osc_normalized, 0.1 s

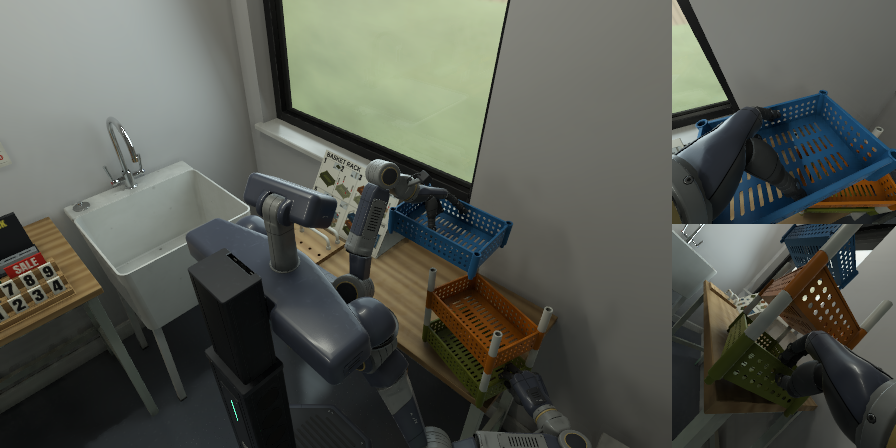R 398 -436 79, 42 56 -72, 30 66 69, 5, tips 14 40 124, 24 58 125, 6 62 125, -10 42 57, -21 41 52. L 455 -153 430, 5 -54 -84, -100 2 -8, 96, tips 13 17 121, 23 -119 118, 5 -124 121, -10 -40 66, -21 -39 59. Base. Camera -365 -600 1138, 54 58 -62, 72 -70 -3

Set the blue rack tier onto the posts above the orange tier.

[0.009, 0.016, 0.006, -0.010, 0.009, 0.012, 1.00, 0.000, 0.000, 0.000, 0.000, 0.000, 0.000, 0.000, 0.000, 0.000, 0.000, 0.000, 0.000, 0.000, 0.000, 0.000, 0.000, 0.000, 0.000, 0.000, 0.000, 0.000, -0.99, 0.000, 0.000, 0.000, 0.000, 0.000, 0.000, 0.000, 0.000, 0.000, 0.000, 0.000, 0.000, 0.000, 0.000, 0.000, 0.000, 0.000, 0.000]
